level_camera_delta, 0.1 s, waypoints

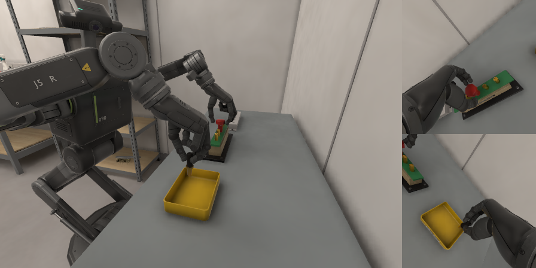R -25 208 357, -1 100 0, 100 1 7, 4, tips 14 36 124, 23 56 126, 6 55 126, -10 43 56, -22 42 51. L 75 240 677, -1 100 -1, -96 0 28, 41, tips 15 -19 125, 24 -75 125, 7 -75 125, -10 -40 66, -22 -39 59. Base. Camera 351, 0 40 92, 100 0 0

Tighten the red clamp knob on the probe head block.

R500500500501500499496t500510497i499495498m500494498r500500500l501499501 L500500499501420501501t500500500i500500500m500500500r500500500l500500500 B500500500
